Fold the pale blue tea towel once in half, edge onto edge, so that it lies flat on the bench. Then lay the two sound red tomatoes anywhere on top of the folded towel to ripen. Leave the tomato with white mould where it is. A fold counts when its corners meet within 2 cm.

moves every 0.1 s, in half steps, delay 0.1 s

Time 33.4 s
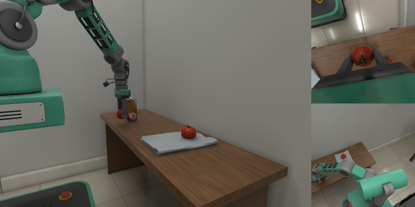C509 R452555492500600501454500589063e424427429

R508470491
hold
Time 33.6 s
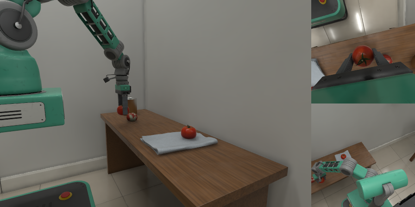C509 R453551491500600500454500589063e423424426

hold
hold
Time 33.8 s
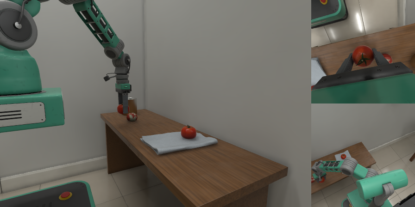C509 R453550490500600500454500589063e423423425

hold
R511500486
R525500468
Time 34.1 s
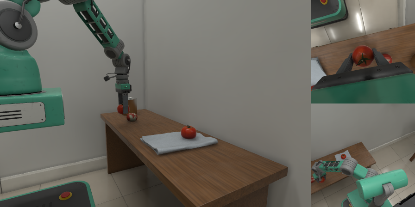C509 R453550491500600500454500589063e423423425

R546502446
R563502431
